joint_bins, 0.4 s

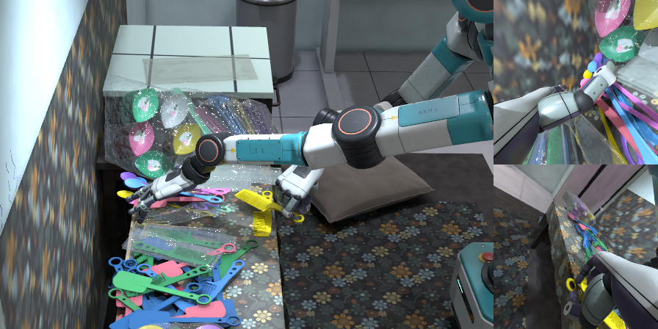R joints 46 20 -44 111 25 -67 0, 565 27 27, 13 3 -99, 65 76 11, 0, tips 17 32 105, 19 62 104, 7 32 71, -8 29 64, -17 30 57. L joints 93 -6 -76 20 44 -40 32, 849 -2 11, 4 4 -100, -99 12 -3, 66, tips 114 -42 49, 27 -140 92, 4 -106 123, -13 -106 120, -38 -121 81. Torso joints 30. Camera 739 1509 1110, -4 -84 -54, -100 3 3

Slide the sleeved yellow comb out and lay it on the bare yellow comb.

114 103 133 123 63 124 173 1 128 130 127 128 126 127 128 128 127 128 128 128 128 128 128 128 128 128 128 128 128 128 179 128 128 128 128 128 128 128 128 128 128 128 128 128 128 128 128
